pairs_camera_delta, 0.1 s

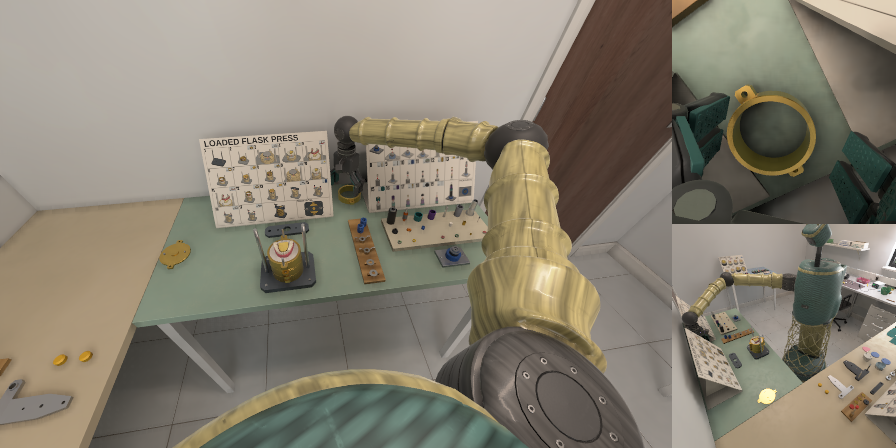R 38 -144 1033, 0 72 69, -79 -43 45, 102. Base. Head -33 44. Camera 1448, 0 -72 -70

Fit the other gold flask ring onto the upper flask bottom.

position x=+3 y=+4 z=+4 | base forward=+0 left=+0 turn_left=+0.0 | head pan=+0.1 tilt=+0.0
